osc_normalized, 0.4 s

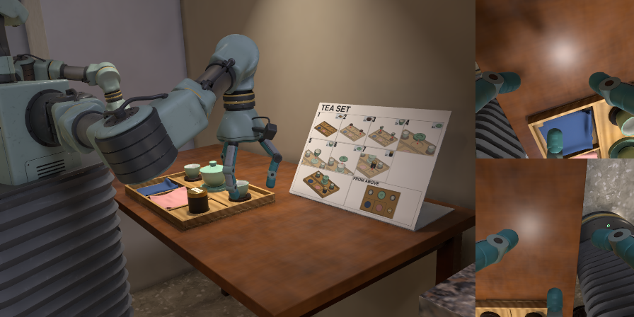R 149 -560 188, 0 0 -100, -59 81 0, 80, tips 0 -48 147, 41 24 147, -41 24 147. L 544 178 158, 16 -7 -98, 97 -15 17, 75, tips 0 45 146, 39 -23 146, -39 -23 146. Base. Camera -536 -987 442, 82 52 -24, 52 -85 -7

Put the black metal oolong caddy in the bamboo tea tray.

[-0.091, -0.062, 0.000, 0.008, -0.005, -0.073, -0.13, 0.000, 0.000, 0.000, 0.000, 0.000, 0.000, 0.000, 0.000, 0.000, 0.000, 0.000, 0.000, 0.000, 0.000, 0.000, -0.06, 0.000, 0.000, 0.000, 0.000, 0.000, 0.000, 0.000, 0.000, 0.000, 0.000, 0.000, 0.000]
